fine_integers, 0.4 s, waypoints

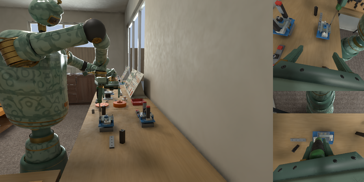R 340 5 988, -8 -2 -100, -28 96 0, 29. L 397 241 940, 0 -71 -71, -100 0 0, 100. Base. Camera 455 -958 1216, 11 97 -20, 99 -11 1
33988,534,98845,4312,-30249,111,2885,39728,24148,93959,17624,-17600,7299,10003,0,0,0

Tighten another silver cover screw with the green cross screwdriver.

33861,533,98805,-5557,-30132,-370,0,39728,24155,93960,17626,-17601,7298,10003,14,4,-1
